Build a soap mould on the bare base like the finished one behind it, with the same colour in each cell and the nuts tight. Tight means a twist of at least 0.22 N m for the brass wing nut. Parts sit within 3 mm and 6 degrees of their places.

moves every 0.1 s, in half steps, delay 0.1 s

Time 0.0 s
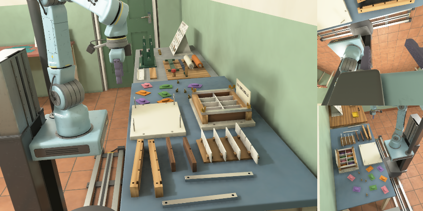C522 R464568487500600500505500400072e402498537

hold
B500495500
B500484500
B500469500
B500456500
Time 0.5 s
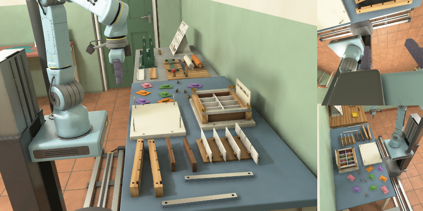C522 R464568483500600500505500400072e402498534

B500449500
B500449501
B500454501
B500465500
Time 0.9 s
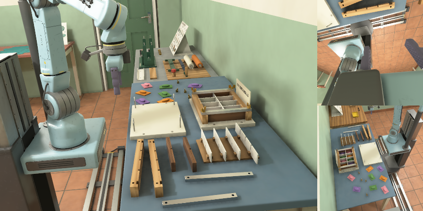C522 R466568460500600500506500400072e404498513

B500479500
hold
hold
hold
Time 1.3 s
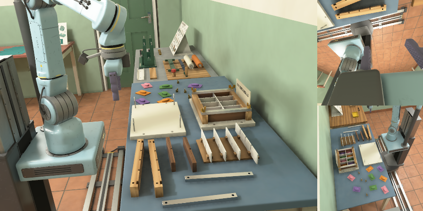C522 R466568453500600500506500400072e404498503

hold
hold
hold
R502514502500494500500
R505530503500486500500
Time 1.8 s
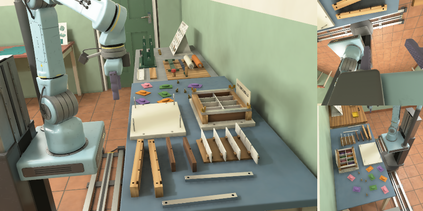C522 R466568453500600500506500400072e404498503

R511548506500472500500
R516558509500456500460
R519562513500446500500
R521564514500440500500
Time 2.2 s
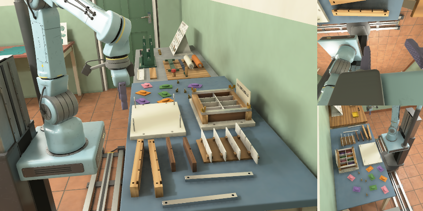C522 R468578454500600500527500404070e407499501

R521564514500438500500
R523566514500438500500
R523564514500438498500
R523564514500438498500
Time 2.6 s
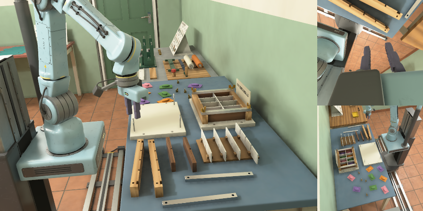C522 R473592457499600500567501426032e415500496

R521562514500440500500
R521564514500440500500
R521562514500440498500
R519562513500442498500
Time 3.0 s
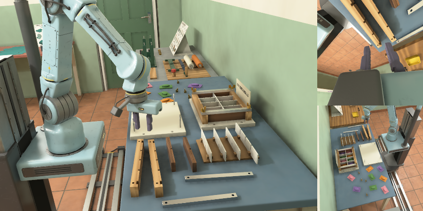C522 R478607460499600500594501466032e424503491

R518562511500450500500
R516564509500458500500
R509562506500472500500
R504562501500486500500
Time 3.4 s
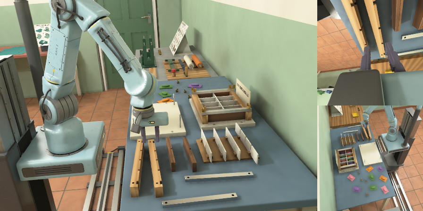C522 R482621463500600500600500504032e434507484

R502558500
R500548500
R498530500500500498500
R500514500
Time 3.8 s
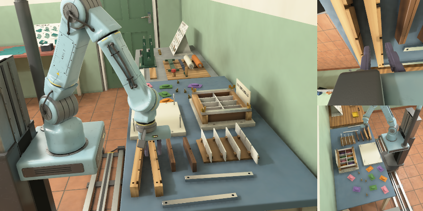C522 R483633463499600500599501511032e443513479

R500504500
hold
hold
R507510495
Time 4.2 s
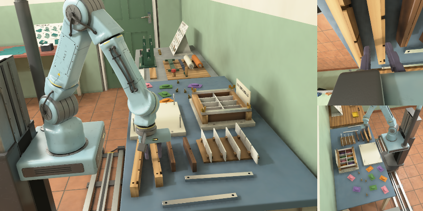C522 R483635463500600500599500511032e444514478

R514524489
R513534491
R508534498
R504524501
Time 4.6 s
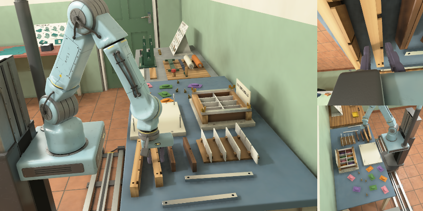C522 R485640462500600500599500511032e448517476

R502512500
R500504500
hold
hold
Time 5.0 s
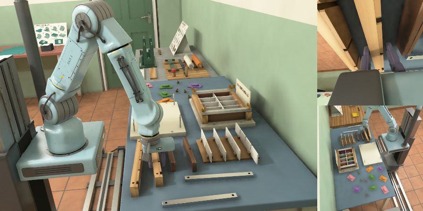C522 R486643462500600500599500511032e451519475

R500498500500502500468
hold
R500500500
hold
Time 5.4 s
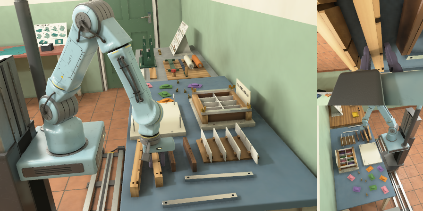C522 R486643462500600500599500510025e451519475

hold
hold
R500498500
R500488500
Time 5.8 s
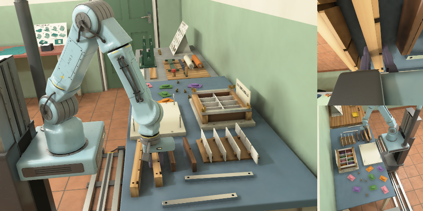C522 R486643462500600500599500510023e451519475

R500474500
R500470500
R500472500
R500484500
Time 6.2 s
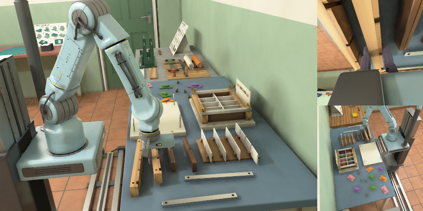C522 R486639462500600499599500510023e448517476

R500494500502500500500
hold
hold
R497476515
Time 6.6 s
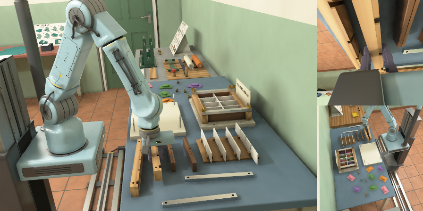C522 R486637462500600500599500510023e446516476

R492454532
R484440554
R481436569
R478444586
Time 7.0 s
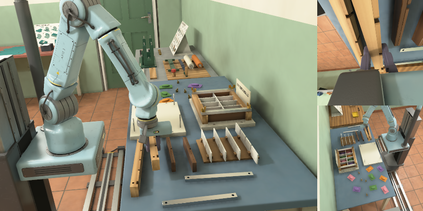C522 R484628468501600500599499510023e439510483

R476460594502502502500
R475480599
R473494601500502502500
R474500605500502500500
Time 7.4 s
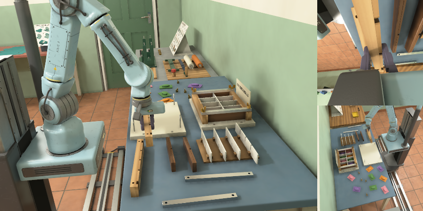C522 R479619489500600500600500509023e429504496

R474500607
R474498603
R473498601502502502500
R474498603
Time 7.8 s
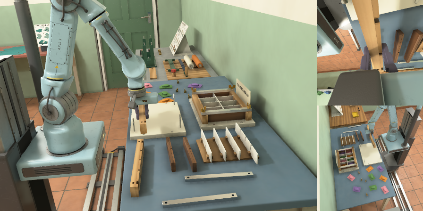C522 R472619515500600500600500508023e425502506

R475500601
R477500598502502500500
R479500588
R483498560
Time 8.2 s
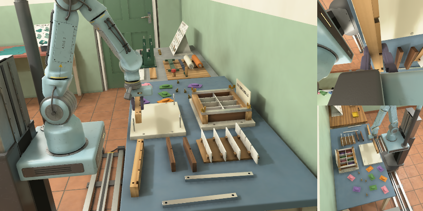C522 R467619534500600500600500507023e425502512

R491498536
R497500517
R499504504
R500504500
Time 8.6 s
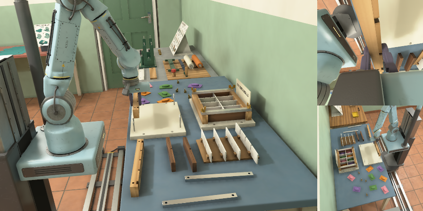C522 R465619544500600500600500506023e426502515

R500504500
hold
hold
hold
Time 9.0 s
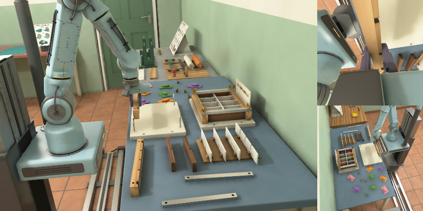C522 R465620544500600500600500506023e427503515

R496498513
R493498528
R489498547
R485500560
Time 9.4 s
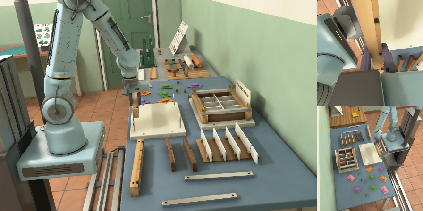C522 R464620548500600500600500506023e427503516

R485500558
R488502543
R493506526
R496512511
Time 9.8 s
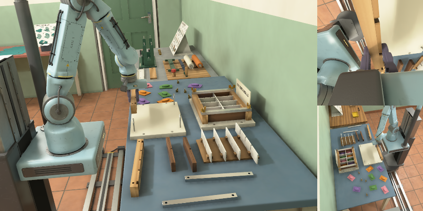C522 R461621559500600500600500506023e429504521

R499514504
R500512500
R500504500500500500500
hold
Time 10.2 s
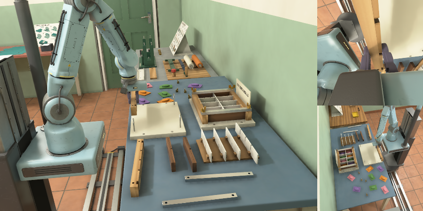C522 R461623560500600501600500506023e432505523

hold
R502500498
R501498496
R502498498
R502498502
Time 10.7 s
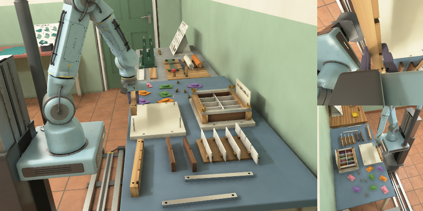C522 R461623559500600501600500506023e431505523

R503500504
R501500504
R498500502
R494500501498500500500
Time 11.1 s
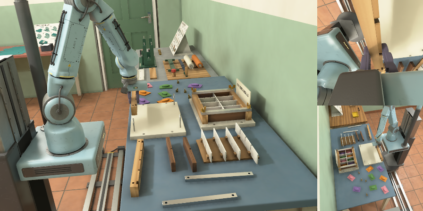C522 R461623560500600501600500506023e432505523

hold
R497500496
R501500494
hold
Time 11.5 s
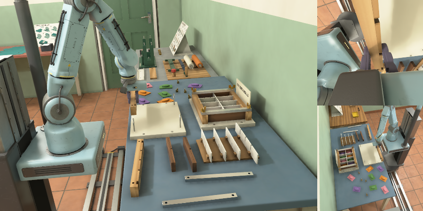C522 R461623560499600500600501506023e431505523

R502502500
R502504502
hold
hold
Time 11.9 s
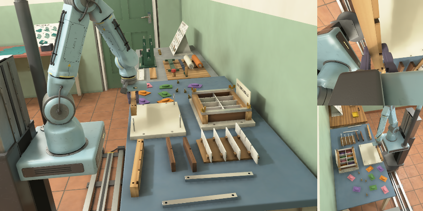C522 R461623560499600501600501506023e432505523

hold
R503498504
hold
R501498504498500498500
R498498502
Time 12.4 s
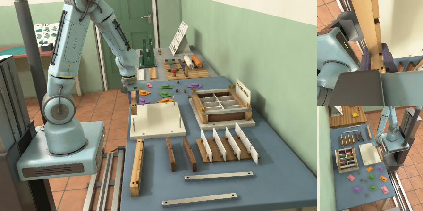C522 R461623560499600500600501506023e432505524

R496500503
R494500499
R493500495
R497500495
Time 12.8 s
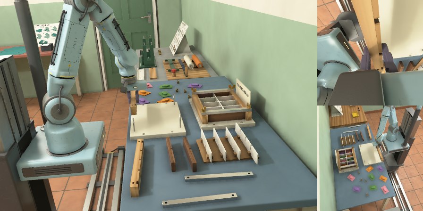C522 R461623560500600500600500506023e431505524

R501500496
R501500496
R503500495
R505500495
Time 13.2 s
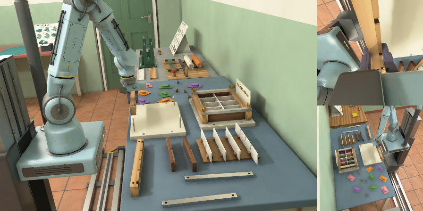C522 R460623559500600500600500506023e431505523

R506500499
R507500503
R505500503
R503500504
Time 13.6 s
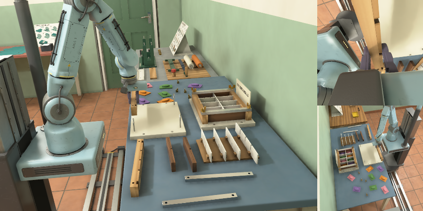C522 R462623559500600499600500506023e431505523

R499500506
hold
R496500501
R495502497
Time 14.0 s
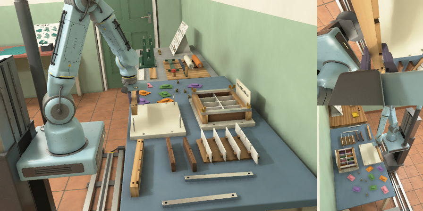C522 R462623560500600500600500506023e432505524

hold
hold
hold
R500500498
R501498496
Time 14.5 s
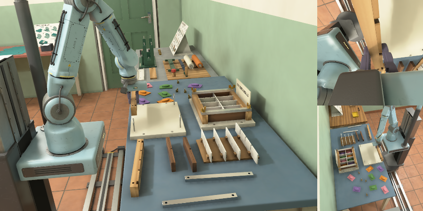C522 R461623560500600500600500506023e432505524

R502498500
R503500504498500500500
R499500506
R496500503
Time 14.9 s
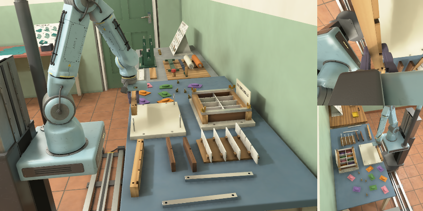C522 R461623560500600499600500506023e432505524

R494500501
R495500497
R497500495
R501500494
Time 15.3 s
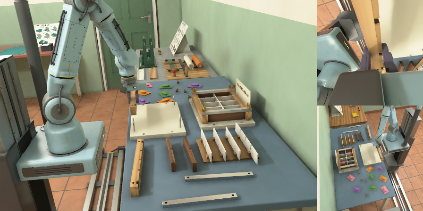C522 R460623560500600499600500506023e431505524

R504500497
R506502499
R502502502
hold
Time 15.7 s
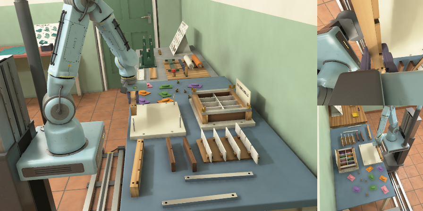C522 R461623559500600499600500507023e432505524

hold
hold
R498496500
R498492500496500499500
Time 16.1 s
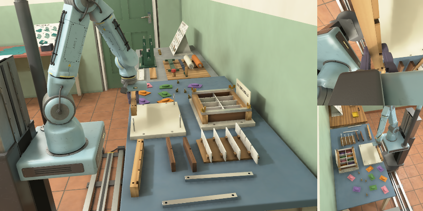C522 R461623560500600499600500506023e432505524

R500488502
R502490502
R502494500
hold
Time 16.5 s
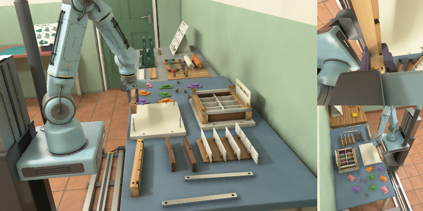C522 R461621560500600497600500506023e430505524

hold
R500502500
R500506500502502500500
R500508500
R500506500
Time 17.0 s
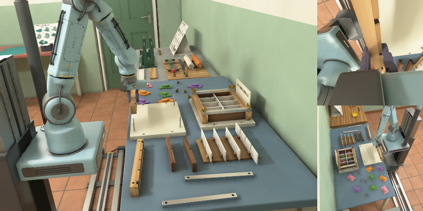C522 R461622560500600498600500505023e431505524

hold
hold
R500500502
hold
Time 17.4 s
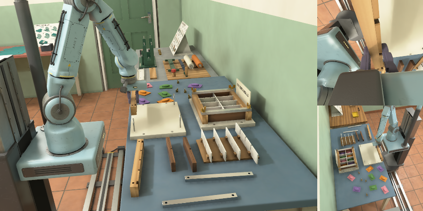C522 R461623560500600498600500505023e431505524

R498500500
R496500499
R497500496
R499500494
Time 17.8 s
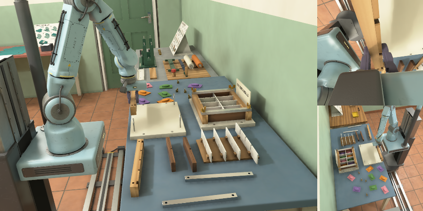C522 R461623560500600498600500505023e431505524

R503498495
R506498499
R505500503
R503500505
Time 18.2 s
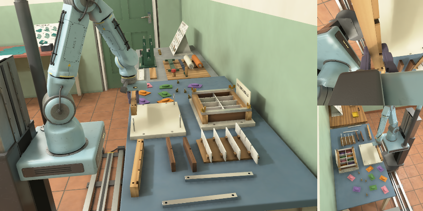C522 R461623559500600498600500505023e431505524

R499500504
R497500505
R498502500
R499502496
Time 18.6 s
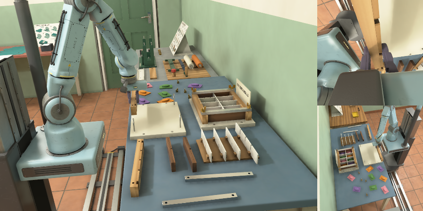C522 R461623560500600498600500505023e431505524

R499502496
hold
hold
R500500502
R501498504
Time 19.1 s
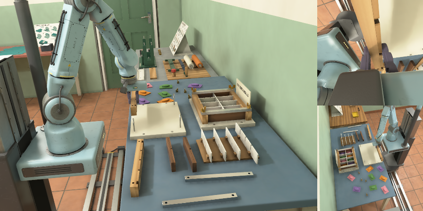C522 R461623560500600499600500505023e431505524

R499500504
R496500501498500500500
R495500497
R495500495
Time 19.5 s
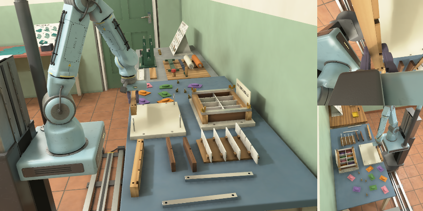C522 R461623560500600498600500505023e431505524

R497500495
R501500494
R503500493
R505500495
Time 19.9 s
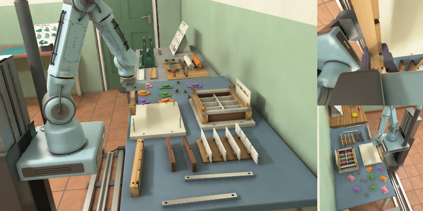C522 R460623559500600498600500505023e431505524

R506500499
R506500501
R505500503
R505500503
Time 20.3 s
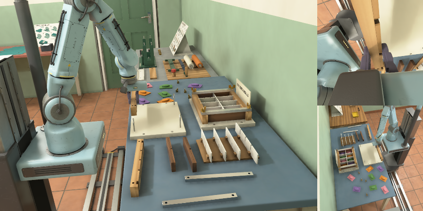C522 R461623559500600498600500506023e431505524

R501500506
R499500506
R497500507
R496500503
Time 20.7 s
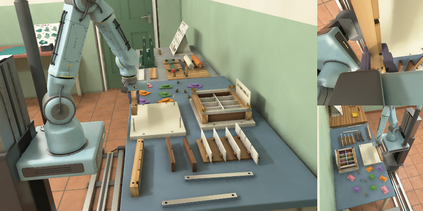C522 R462623560500600498600500505023e432505524

R498502498
R497502495
hold
hold
